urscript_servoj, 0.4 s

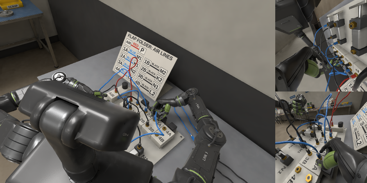R joints 71 19 -81 40 -46 88 138, 496 -67 68, -69 24 -68, 31 95 2, 14, tips 16 27 124, 15 68 125, 6 43 69, -10 41 61, -21 39 55. L joints 24 71 -28 115 -39 56 29, 409 178 189, 65 -68 -34, 72 69 1, 11, tips 15 -28 124, 15 -66 125, 6 -43 74, -10 -40 66, -21 -39 60. Torso joints 419. Base. Camera -80 -143 826, 67 22 -71, 37 -93 6
servoj([1.2468, 0.3262, -1.4124, 0.6965, -0.8042, 1.5273, 2.4008]) # right
rq_move(219) # right
set_thumb([0.016, 0.027, 0.124]) # right
set_index([0.015, 0.068, 0.125]) # right
set_middle([0.006, 0.043, 0.069]) # right
set_ring([-0.010, 0.041, 0.061]) # right
set_little([-0.021, 0.039, 0.055]) # right
servoj([0.4215, 1.2457, -0.4890, 1.9984, -0.6872, 0.9805, 0.5040]) # left
rq_move(225) # left
set_thumb([0.015, -0.028, 0.124]) # left
set_index([0.015, -0.066, 0.125]) # left
set_middle([0.006, -0.043, 0.074]) # left
set_ring([-0.010, -0.040, 0.066]) # left
set_little([-0.021, -0.039, 0.060]) # left
set_torso([0.419])
set_base([0.000, 0.000, 0.0000])

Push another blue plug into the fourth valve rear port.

servoj([1.2808, 0.2719, -1.4096, 0.5636, -0.8005, 1.5975, 2.3655]) # right
rq_move(221) # right
set_thumb([0.015, 0.027, 0.124]) # right
set_index([0.015, 0.067, 0.125]) # right
set_middle([0.006, 0.043, 0.072]) # right
set_ring([-0.010, 0.041, 0.063]) # right
set_little([-0.021, 0.039, 0.057]) # right
set_index([0.015, -0.065, 0.125]) # left
set_middle([0.006, -0.044, 0.074]) # left
set_base([0.000, 0.000, 0.0002])
